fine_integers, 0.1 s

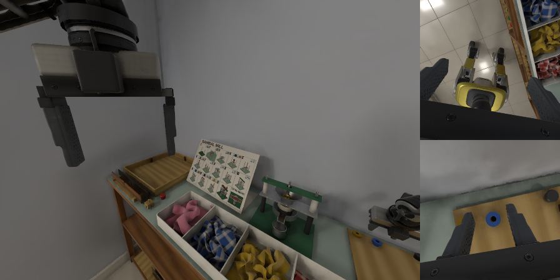R 315 -747 916, 29 -41 -87, -82 -58 0, 45. L 341 31 1315, 0 0 -100, 0 -100 0, 110. Base. Camera 129 -27 1389, 91 -28 -30, -29 -96 0
31536,-74707,91564,25063,-13001,6722,4485,34123,3102,131488,-31416,1,-5,11000,0,0,0

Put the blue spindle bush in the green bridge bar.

31494,-74645,89764,24184,-14198,6487,4485,34127,3097,131485,-31415,2,-2,11000,-7,4,3
